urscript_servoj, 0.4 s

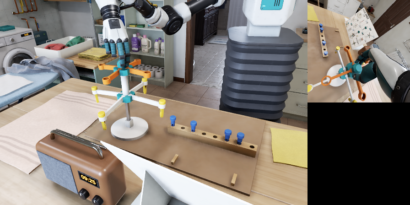R joints 50 48 67 61 -97 -41, 526 -529 297, -1 0 -100, 86 51 -1, 34, tips 15 20 124, 24 66 126, 6 70 125, -10 40 66, -21 39 60. Torso joints 463. Base. Camera 1229 -238 553, -84 -23 -49, -24 97 -4
servoj([0.8799, 0.8304, 1.1722, 1.0707, -1.6902, -0.7106])
rq_move(165)
set_thumb([0.015, 0.020, 0.124])
set_index([0.024, 0.066, 0.126])
set_middle([0.006, 0.070, 0.125])
set_ring([-0.010, 0.040, 0.066])
set_little([-0.021, 0.039, 0.060])
set_torso([0.463])
set_base([0.000, 0.000, 0.0000])

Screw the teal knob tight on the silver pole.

servoj([0.6372, 0.8278, 1.5283, 0.6978, -1.5471, 0.1370])
rq_move(216)
set_thumb([0.016, 0.038, 0.121])
set_index([0.023, 0.059, 0.123])
set_middle([0.006, 0.059, 0.122])
set_ring([-0.010, 0.041, 0.061])
set_little([-0.021, 0.039, 0.057])
set_base([0.000, 0.000, -0.0001])
